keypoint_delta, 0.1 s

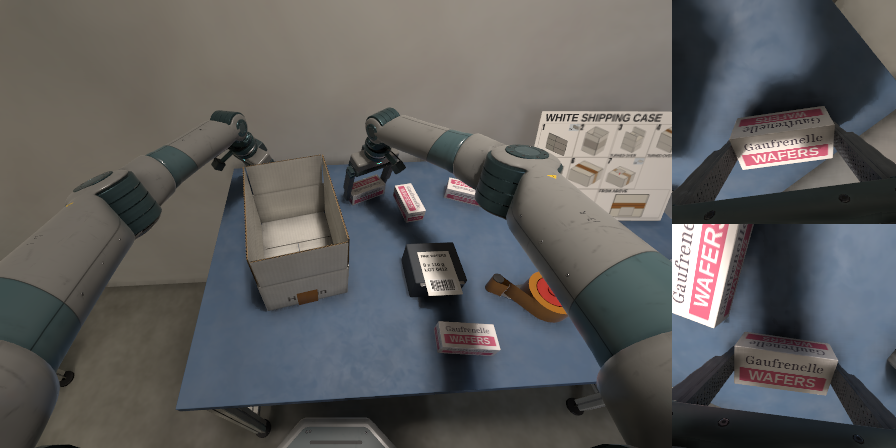R 91 654 683, -9 98 19, -89 0 -45, 116. L -207 653 717, 21 94 27, -78 0 62, 116. Base. Head 0 50. Camera 1457, 0 77 64, 100 0 0

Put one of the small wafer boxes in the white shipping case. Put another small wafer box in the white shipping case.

R500500500494501497505501502 L500499499503499496495500503
